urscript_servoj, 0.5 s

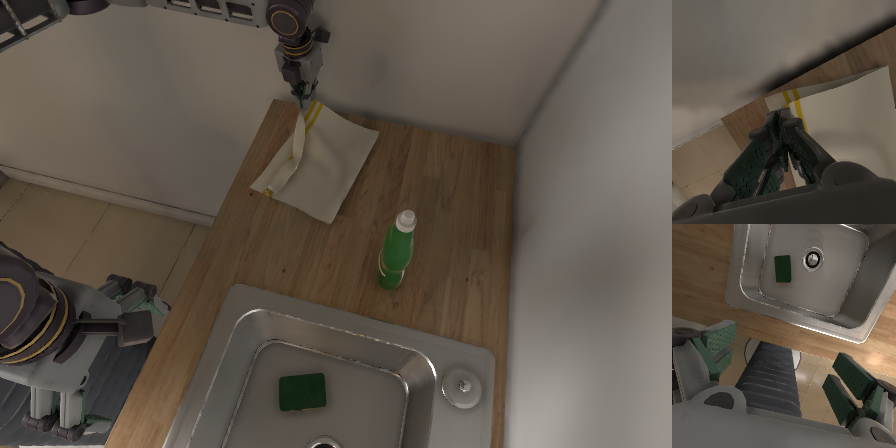R joints 100 20 -82 94 -80 100 -104, 507 33 1174, 0 0 -100, 0 -100 0, 112. L joints 49 82 -50 83 77 -86 79, 519 676 989, 3 14 -99, 98 -19 0, 2. Torso joints 395. Camera 754 14 1625, -11 48 -87, 97 25 2
servoj([1.7429, 0.3403, -1.4384, 1.6426, -1.3947, 1.7451, -1.8124]) # right
rq_move(0) # right
servoj([0.8495, 1.4354, -0.8738, 1.4491, 1.3423, -1.5032, 1.3745]) # left
rq_move(249) # left
set_torso([0.395])

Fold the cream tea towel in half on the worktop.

servoj([0.7923, 1.4616, -0.8957, 1.4440, 1.3662, -1.4227, 1.3765]) # left
rq_move(248) # left
